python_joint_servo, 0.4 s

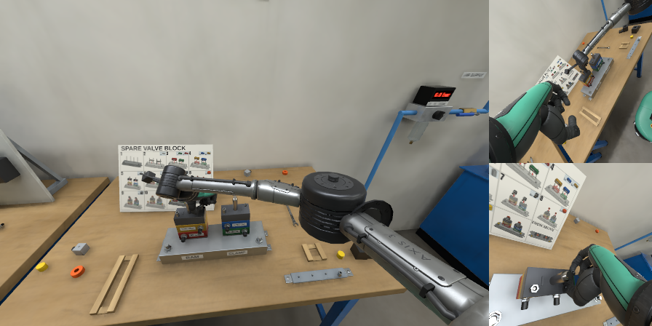R joints 82 -2 -91 68 43 -92 100, 545 83 160, 0 0 -100, 88 -48 0, 0, tips 19 37 106, 18 58 107, 6 44 63, -10 41 57, -21 41 52. L joints 6 70 54 132 108 -109 10, 271 329 446, 0 0 -100, -86 51 0, 12, tips 17 -28 106, 17 -67 108, 6 -44 74, -10 -40 66, -21 -39 59. Torso joints 319. Base. Camera 116 -10 599, 85 -10 -52, -11 -99 1
right.servo_j([1.434, -0.038, -1.586, 1.193, 0.758, -1.606, 1.750])
right.gripper.move(0.000)
right.move_thumb(0.019, 0.037, 0.106)
right.move_index(0.018, 0.058, 0.107)
right.move_middle(0.006, 0.044, 0.063)
right.move_ring(-0.010, 0.041, 0.057)
right.move_little(-0.021, 0.041, 0.052)
left.servo_j([0.110, 1.218, 0.944, 2.296, 1.882, -1.902, 0.167])
left.gripper.move(0.012)
left.move_thumb(0.017, -0.028, 0.106)
left.move_index(0.017, -0.067, 0.108)
left.move_middle(0.006, -0.044, 0.074)
left.move_ring(-0.010, -0.040, 0.066)
left.move_little(-0.021, -0.039, 0.059)
torso.move(0.319)
base.move(0.000, 0.000, 0.000)

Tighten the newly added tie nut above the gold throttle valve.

right.servo_j([1.419, -0.173, -1.553, 0.984, 0.769, -1.748, 1.928])
right.move_thumb(0.020, 0.037, 0.106)
right.move_middle(0.006, 0.044, 0.064)
right.move_ring(-0.009, 0.041, 0.057)
right.move_little(-0.021, 0.041, 0.051)
left.servo_j([0.111, 1.220, 0.944, 2.298, 1.885, -1.901, 0.172])
left.move_index(0.017, -0.066, 0.108)
left.move_middle(0.006, -0.044, 0.075)
left.move_ring(-0.010, -0.040, 0.065)
